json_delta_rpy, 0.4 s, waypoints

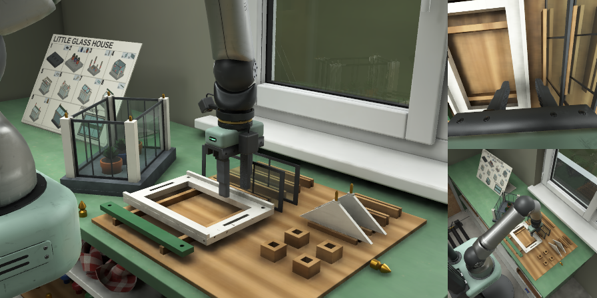R 512 42 835, 0 0 -100, 100 0 0, 46. Camera -117 -582 1209, 66 68 -32, 72 -69 0

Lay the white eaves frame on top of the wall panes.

{"arm": {"position": {"x": -0.4, "y": -0.6, "z": -24.8}, "rotation": {"roll": 0.0, "pitch": -0.1, "yaw": 0.0}}}
